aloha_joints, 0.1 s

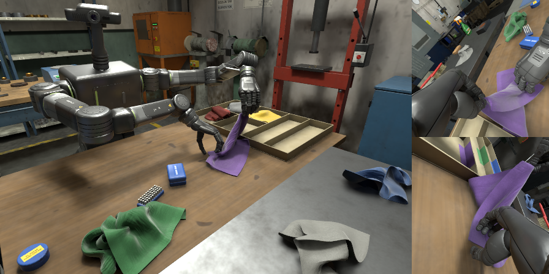R joints 96 -3 -91 88 47 -66 45, 503 191 817, 21 -9 -97, 64 77 7, 33, tips 15 23 124, 21 71 125, 5 71 125, -12 72 121, -27 73 109. L joints 94 65 -63 88 107 -69 -26, 568 317 965, 11 -13 -99, -66 73 -17, 0, tips 15 -45 122, 17 -60 127, 3 -53 125, -12 -49 122, -28 -51 109. Torso joints 171. Base. Camera 1093 -429 1272, -64 65 -42, 72 70 -2
[1.648, 1.131, -1.103, 1.531, 1.866, -1.203, -0.461, 0.00, 0.015, -0.045, 0.122, 0.017, -0.060, 0.127, 0.003, -0.053, 0.125, -0.012, -0.049, 0.122, -0.028, -0.051, 0.109, 1.668, -0.050, -1.595, 1.527, 0.828, -1.152, 0.789, 0.34, 0.015, 0.023, 0.124, 0.021, 0.071, 0.125, 0.005, 0.071, 0.125, -0.012, 0.072, 0.121, -0.027, 0.073, 0.109, 0.171, 0.000, 0.000, 0.000]

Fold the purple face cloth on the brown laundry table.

[1.649, 1.132, -1.102, 1.533, 1.866, -1.204, -0.459, 0.00, 0.019, -0.070, 0.110, 0.019, -0.038, 0.118, 0.004, -0.046, 0.121, -0.012, -0.049, 0.122, -0.028, -0.051, 0.109, 1.680, -0.060, -1.579, 1.514, 0.849, -1.174, 0.787, 0.35, 0.014, 0.023, 0.125, 0.021, 0.072, 0.126, 0.005, 0.071, 0.125, -0.012, 0.072, 0.121, -0.027, 0.073, 0.109, 0.171, 0.000, 0.000, 0.000]
